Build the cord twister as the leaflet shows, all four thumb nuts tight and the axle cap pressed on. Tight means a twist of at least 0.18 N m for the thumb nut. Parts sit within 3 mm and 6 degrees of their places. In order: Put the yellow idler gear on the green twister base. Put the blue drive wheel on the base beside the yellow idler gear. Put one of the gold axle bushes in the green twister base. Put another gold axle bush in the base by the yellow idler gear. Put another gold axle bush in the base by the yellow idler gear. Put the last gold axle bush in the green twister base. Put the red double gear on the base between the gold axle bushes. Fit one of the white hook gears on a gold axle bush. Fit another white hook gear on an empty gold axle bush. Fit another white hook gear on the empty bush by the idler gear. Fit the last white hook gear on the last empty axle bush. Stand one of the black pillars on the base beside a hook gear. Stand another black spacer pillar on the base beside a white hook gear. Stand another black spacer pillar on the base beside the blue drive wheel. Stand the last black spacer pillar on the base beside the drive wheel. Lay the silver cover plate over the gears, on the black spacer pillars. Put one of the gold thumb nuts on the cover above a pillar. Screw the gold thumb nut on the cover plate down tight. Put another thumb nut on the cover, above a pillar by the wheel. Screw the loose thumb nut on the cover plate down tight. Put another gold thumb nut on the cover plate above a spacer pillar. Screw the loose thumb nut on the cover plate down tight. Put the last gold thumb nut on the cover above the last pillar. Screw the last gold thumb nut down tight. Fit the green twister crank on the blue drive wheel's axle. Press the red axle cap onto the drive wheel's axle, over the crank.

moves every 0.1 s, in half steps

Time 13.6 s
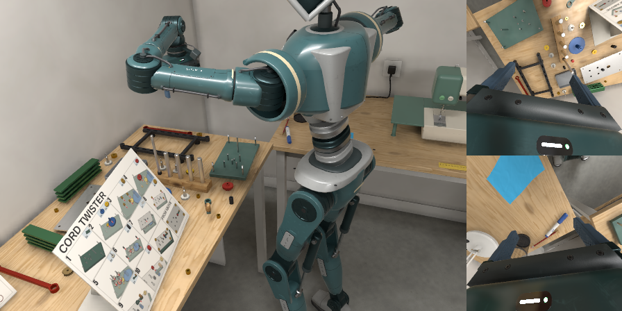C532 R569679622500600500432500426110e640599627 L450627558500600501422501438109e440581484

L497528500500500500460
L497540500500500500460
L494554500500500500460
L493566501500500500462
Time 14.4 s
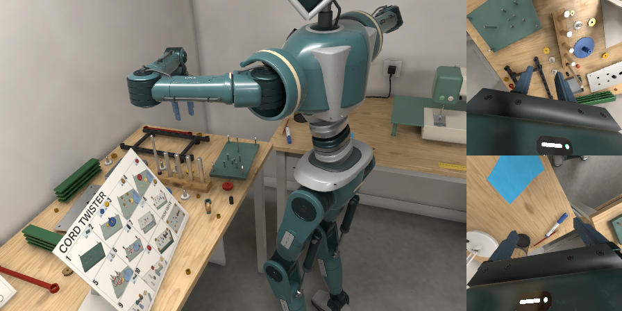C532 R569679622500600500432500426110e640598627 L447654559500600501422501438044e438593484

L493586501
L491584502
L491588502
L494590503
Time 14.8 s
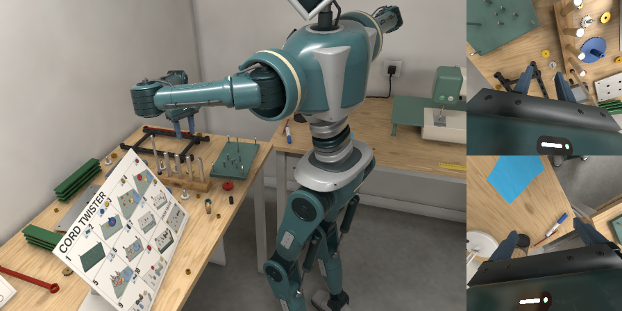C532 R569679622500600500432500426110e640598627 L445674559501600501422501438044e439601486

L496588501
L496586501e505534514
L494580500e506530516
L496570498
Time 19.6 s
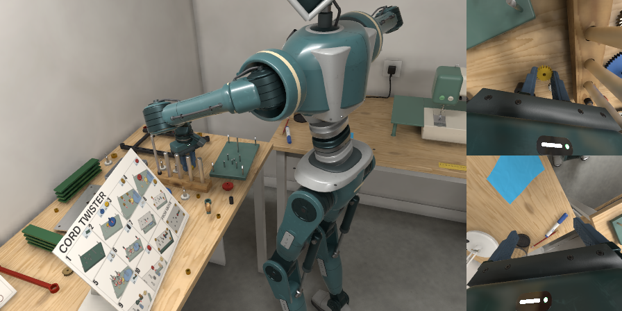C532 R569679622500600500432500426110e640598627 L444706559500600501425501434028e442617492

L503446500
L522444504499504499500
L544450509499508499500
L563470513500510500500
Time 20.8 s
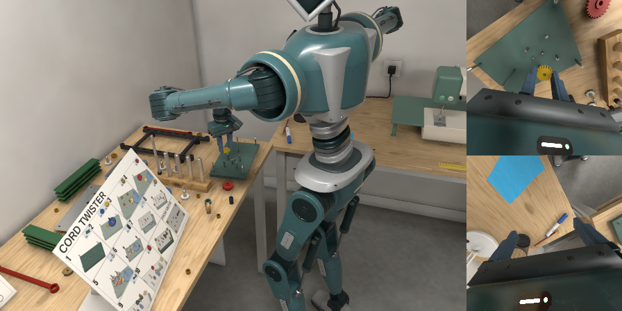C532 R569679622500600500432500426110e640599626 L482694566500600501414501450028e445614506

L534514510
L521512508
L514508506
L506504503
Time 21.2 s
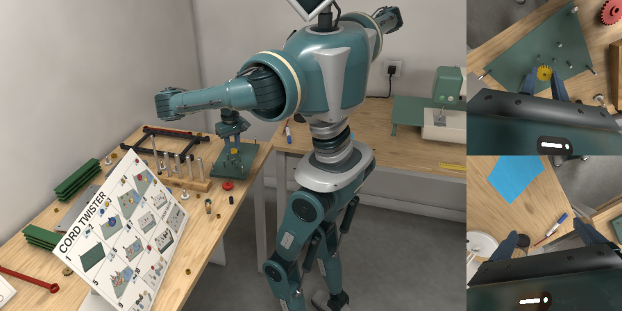C532 R569679622500600500432500426110e640599626 L487697568501600501413501451028e447617510

hold
hold
L500504500
L501508501
L501514501
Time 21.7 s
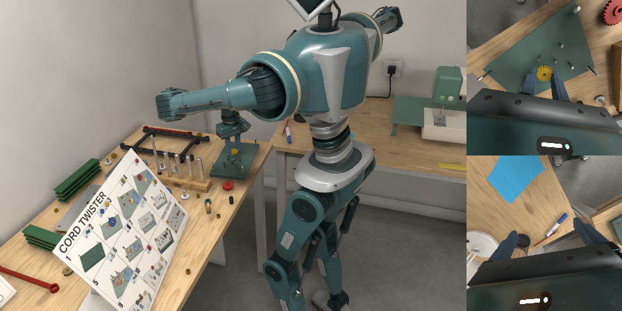C532 R569679622500600500432500426110e641599626 L488698569501600501413501450028e447617510

L503522500
L503524500
L500522500
L500518500
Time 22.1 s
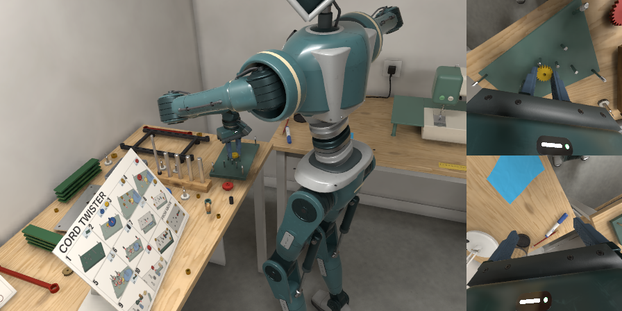C532 R569679622500600500432500426110e641599626 L488703569501600501413501451028e449620511

L500512500
hold
hold
hold
L499500499
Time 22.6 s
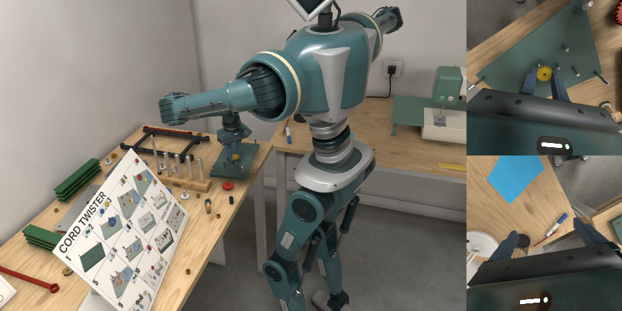C532 R569679622500600500432500426110e641599626 L488704569501600501413501451028e449621511

L497502500
L497502500
L497500500
hold
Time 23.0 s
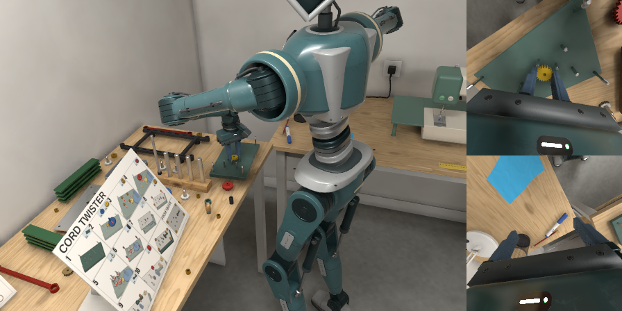C532 R569679622500600500432500426110e641599626 L487705568501600501413501451028e449621510

L499500499
hold
L500500500
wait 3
L501500501
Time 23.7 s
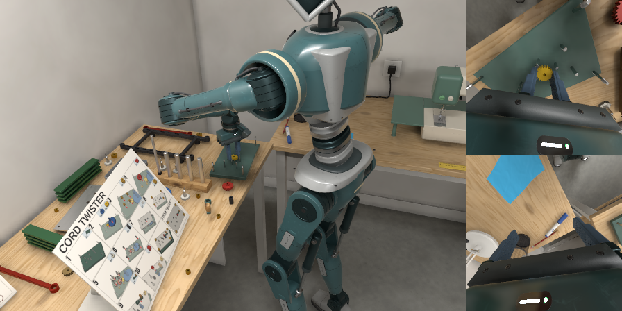C532 R569679622500600500432500426110e641599626 L487704568501600501413501451028e449621510

hold
L501504501
hold
L500504500
L500500500
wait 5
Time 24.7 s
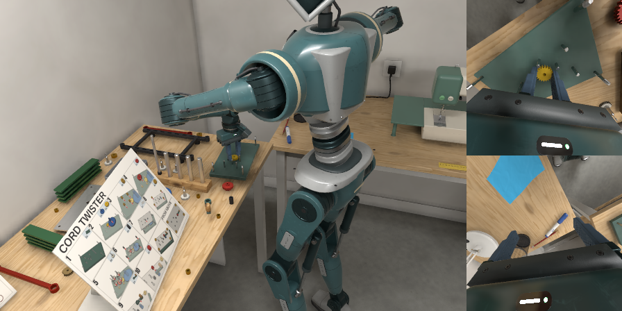C532 R569679621500600500432500426110e641599626 L488705569501600501413501450028e449622510

L500502500
L500504500
L500506500
L500508500
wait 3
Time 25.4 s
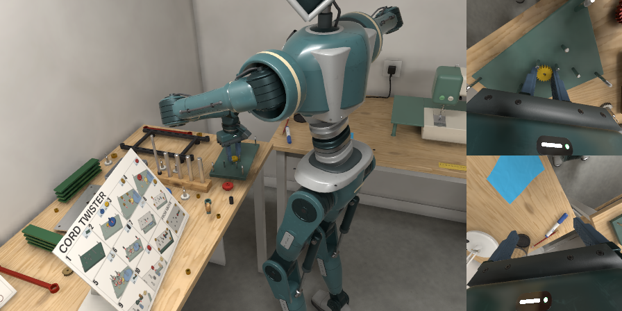C532 R569679622500600500432500426110e640599626 L487706569501600501413501451028e449622510

L501502501
L501506501
L501506501
L500506500
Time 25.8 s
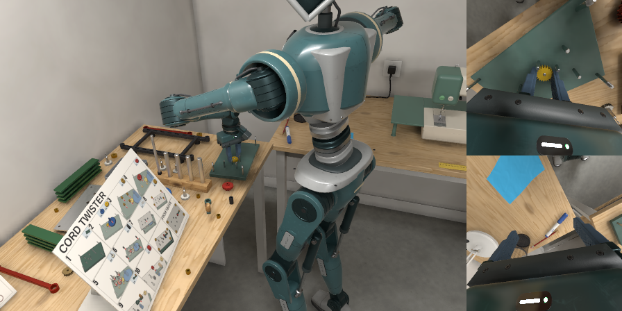C532 R569679621500600500432500426110e640599626 L488707569500600501413501451028e450623511

L500506500
L500508500
L500510500
hold
L499508499
hold
L500506497499500501500
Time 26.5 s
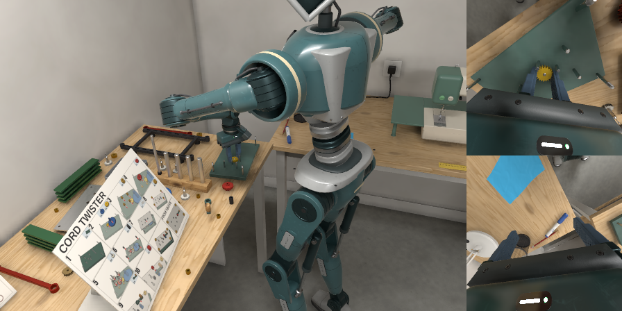C532 R569679621500600500432500426110e640599626 L488707569500600501413501451028e450623510

hold
L500500500500500500500
hold
R500500500
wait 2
L500500500500500500514
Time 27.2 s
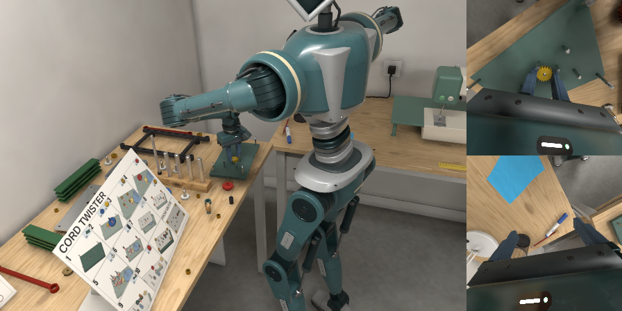C532 R569679622500600500432500426110e641599626 L488707569500600501413501451028e450623511

L500500500500500500508
hold
hold
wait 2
L500494500
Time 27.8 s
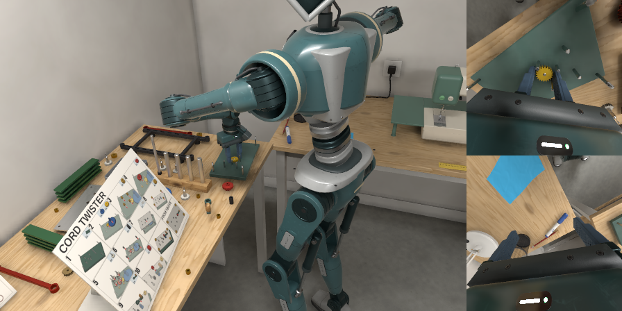C532 R569679622500600500432500426110e641599626 L488707569500600501413501451036e450623511

L500486500
L499474501
L499462501
L500448500
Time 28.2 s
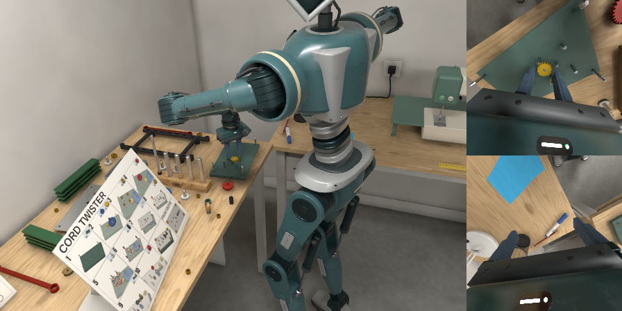C532 R569679622500600500432500426110e640599626 L487701569500600501413501451036e448620510

L497440497
L484436488500494500500
L467434479500488500500e476458465
L456442467500486500500e474458451
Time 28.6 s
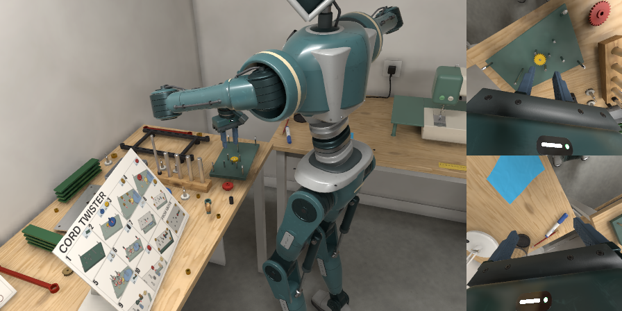C532 R569679622500600500432500426110e640599626 L484687566500600501415501447036e444612505

L449450460499482499500e476464438
L445454458499480499500
L441454456500480500500
L440458455500480500500
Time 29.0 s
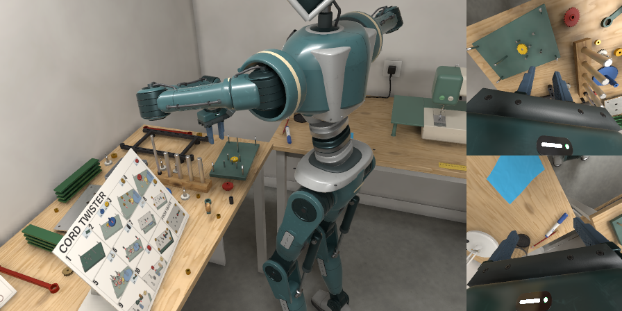C532 R569679622500600500432500426110e640599627 L472676557500600502424501435036e440605490

L437464455500480500500
L435468453499480501500
L433472453499480501500
L428480455500480500500e504480436
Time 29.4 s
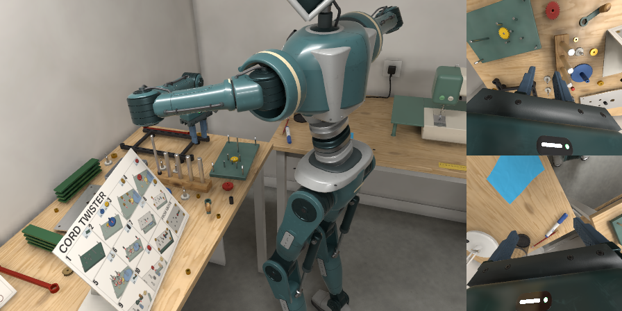C532 R569679622500600500432500426110e640599627 L457669547500600502435501424036e439601475

L427488453499480499500
L430492453500480500500
L430496453500480500500
L428500452500480500500
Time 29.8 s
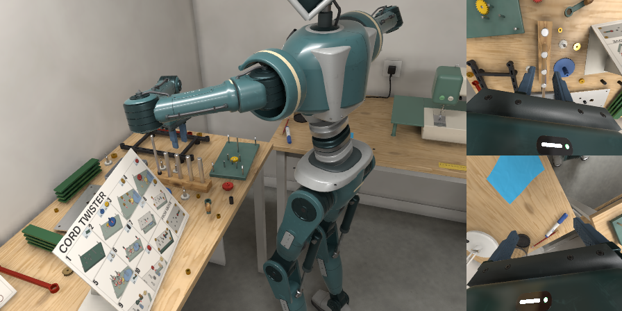C532 R569679621500600500432500426110e640598627 L441667537500600502447502415036e441599462

L430504450499480501500
L431510452499480501500
L435520456500482500500
L452540471500488500500
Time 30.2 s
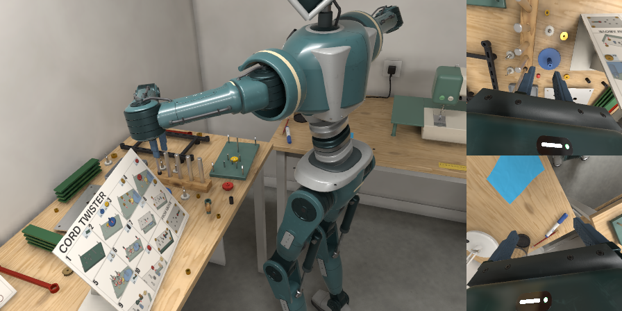C532 R569679621500600500432500426110e640598627 L426669526500600502460501408036e443599454

L465556483499492501500
L480562494
L489562500e495514515
L491554502e495510518
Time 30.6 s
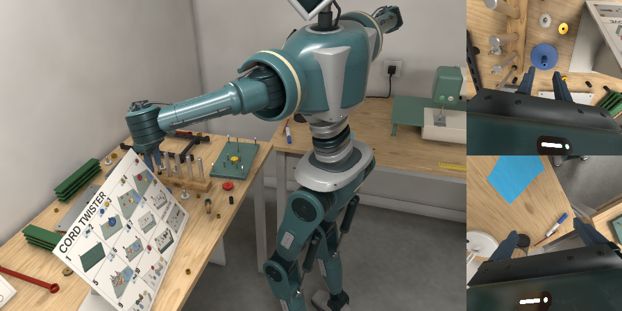C532 R569679622500600500432500426110e640599627 L421683524500600501464501407036e442603456

L490544501
L492536500
L494530500
L497520500
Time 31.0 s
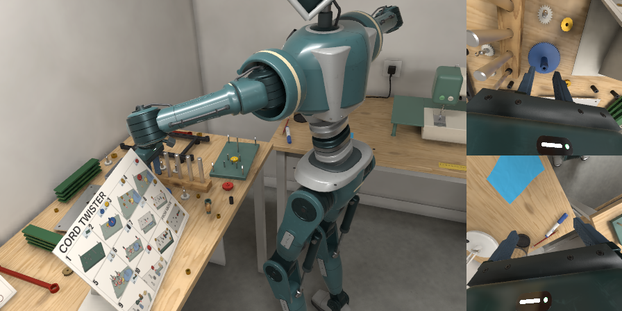C532 R569679622500600500432500426110e640598627 L419691524500600501463501407036e442606459

L499512501
L500506500
hold
hold
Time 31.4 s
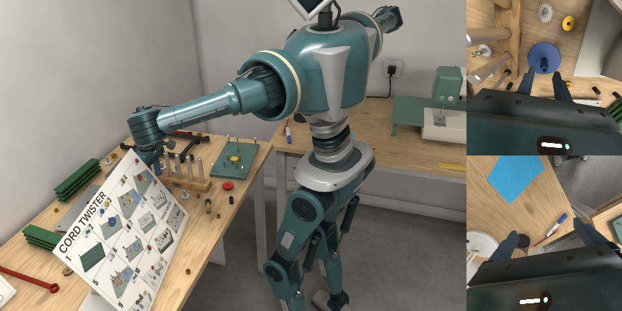C532 R569679622500600500432500426110e640598627 L419693524499600501463501407036e442607460

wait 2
L499502501
L499508501
L500514500
L500520500
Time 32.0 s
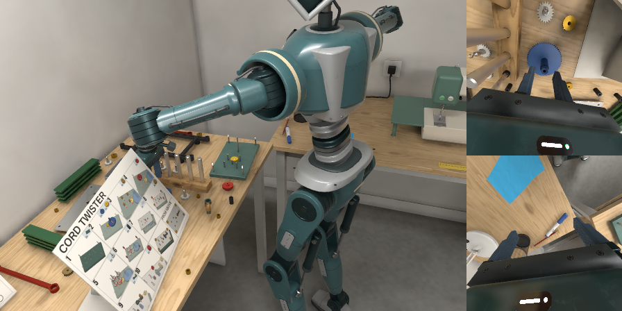C532 R569679622500600500432500426110e640598627 L419695524500600501463501407036e442607460

L499528501
L499534501
L500534500
L501532499
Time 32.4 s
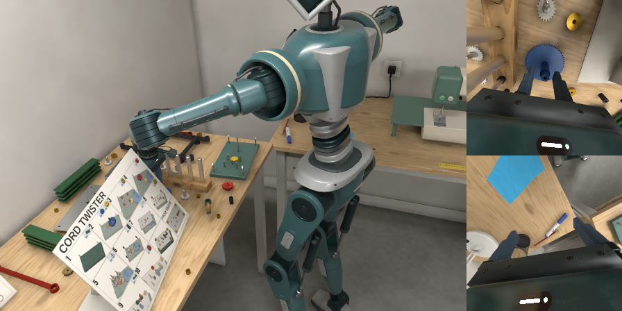C532 R569679622500600500432500426110e640598627 L419702524500600501463501407036e442610463

L501528499
L501522501
L500514500
L499508499
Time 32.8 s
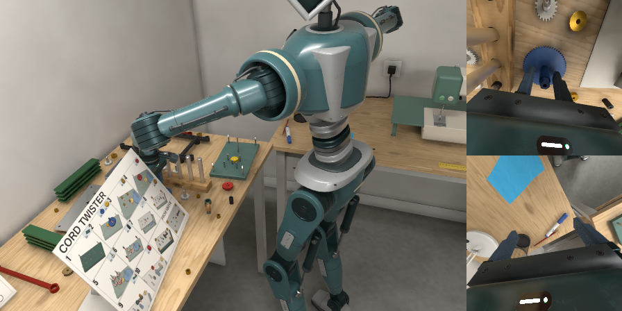C532 R569679622500600500432500426110e640598627 L419706524500600501463501407036e442613464

hold
hold
hold
L500500500501500499495
hold
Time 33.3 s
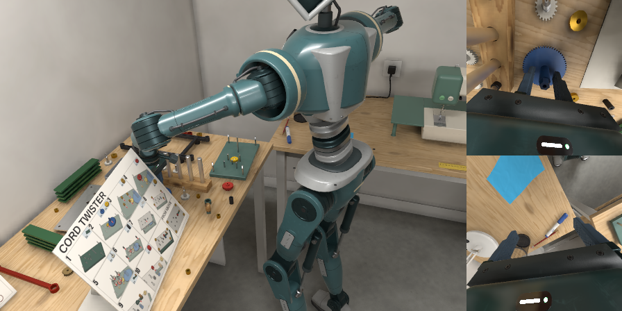C532 R569679622500600500432500426110e640598627 L419707524500600502463501407031e442613464

L500500500500500500500
L500500500500500500495
hold
L500500500500500500495
